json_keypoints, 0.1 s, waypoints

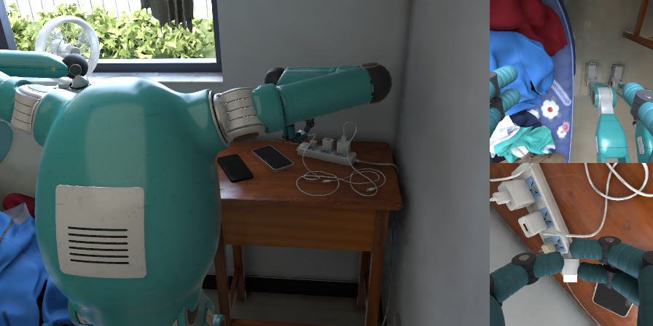R 466 -369 870, 34 -31 -89, -63 62 -46, 7, tips 0 -15 129, 12 7 130, -12 12 130. L 369 275 892, 0 0 -100, 1 -100 0, 95, tips 0 57 146, 12 -56 146, -12 -56 146. Base. Camera -945 -409 1585, 86 14 -50, 13 -99 -5
{"right": {"points": [424.4, -331.6, 975.8, 474.2, -377.5, 875.9, 457.1, -360.7, 863.3], "thumb": [0.0, -14.7, 129.1], "index": [11.5, 6.8, 130.2], "middle": [-11.5, 12.3, 130.5]}, "left": {"points": [368.5, 275.6, 1011.7, 369.1, 217.8, 891.7, 368.2, 333.2, 891.7], "thumb": [0.0, 56.7, 145.5], "index": [11.5, -55.8, 146.3], "middle": [-11.5, -55.8, 146.3]}, "base": [0.0, 0.0, 0.000]}

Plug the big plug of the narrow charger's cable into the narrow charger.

{"right": {"points": [422.4, -334.5, 973.8, 484.2, -385.2, 883.8, 469.7, -378.0, 872.0], "thumb": [0.0, -10.6, 126.5], "index": [11.5, 3.4, 128.3], "middle": [-11.5, 7.7, 128.4]}, "left": {"points": [368.5, 276.0, 1011.7, 368.5, 218.1, 891.7, 368.5, 333.9, 891.7], "thumb": [0.0, 56.4, 146.3], "index": [11.5, -56.2, 146.2], "middle": [-11.5, -56.2, 146.2]}, "base": [-0.1, 0.0, 0.000]}
